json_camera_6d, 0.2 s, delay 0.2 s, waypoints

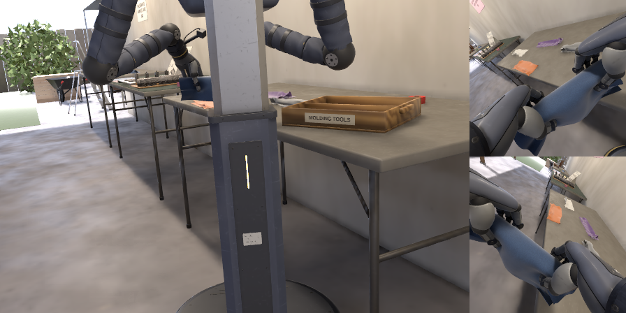R -2 -255 1604, -13 97 21, -16 -23 96, 17, tips 17 33 123, 21 66 125, 4 64 124, -12 62 122, -27 63 109. L -125 -247 1608, 28 94 20, -18 26 -95, 21, tips 16 -30 124, 21 -67 126, 4 -64 125, -13 -61 122, -27 -62 110. Base. Camera 1086, -8 -97 -25
{"right": {"position": [-0.002, -0.255, 1.604], "rotation": [-0.978, -0.087, -0.188, -0.163, -0.232, 0.959], "gripper": 0.017, "thumb": [0.017, 0.033, 0.123], "index": [0.021, 0.066, 0.125], "middle": [0.004, 0.064, 0.124], "ring": [-0.012, 0.062, 0.122], "little": [-0.027, 0.063, 0.109]}, "left": {"position": [-0.125, -0.247, 1.608], "rotation": [0.942, -0.232, -0.241, -0.180, 0.258, -0.949], "gripper": 0.021, "thumb": [0.016, -0.030, 0.124], "index": [0.021, -0.067, 0.126], "middle": [0.004, -0.064, 0.125], "ring": [-0.013, -0.061, 0.122], "little": [-0.027, -0.062, 0.110]}, "base": [0.000, 0.000, 0.000]}

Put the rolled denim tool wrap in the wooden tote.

{"right": {"position": [-0.001, -0.256, 1.603], "rotation": [-0.979, -0.084, -0.187, -0.163, -0.228, 0.960], "gripper": 0.003, "thumb": [0.017, 0.048, 0.118], "index": [0.021, 0.056, 0.122], "middle": [0.004, 0.061, 0.124], "ring": [-0.012, 0.061, 0.122], "little": [-0.027, 0.063, 0.109]}, "left": {"position": [-0.126, -0.248, 1.608], "rotation": [0.945, -0.228, -0.235, -0.175, 0.257, -0.951], "gripper": 0.007, "thumb": [0.017, -0.049, 0.118], "index": [0.020, -0.056, 0.123], "middle": [0.004, -0.060, 0.124], "ring": [-0.013, -0.060, 0.122], "little": [-0.027, -0.062, 0.110]}, "base": [0.000, 0.000, -0.025]}
